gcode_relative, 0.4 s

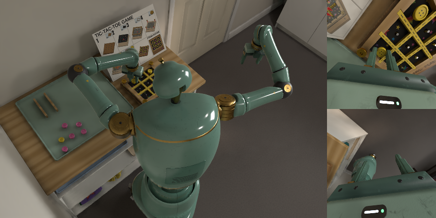R 405 -510 204, 0 0 -100, -17 -99 0, 75. L 504 122 68, 6 -4 -100, -49 -87 0, 26. Base. Camera -499 257 1386, 50 -17 -85, -23 -97 5

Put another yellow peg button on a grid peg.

T2 G91 G1 X0.0 Y-0.7 Z-3.3 A0.0 B0.0 C0.0 S20.6
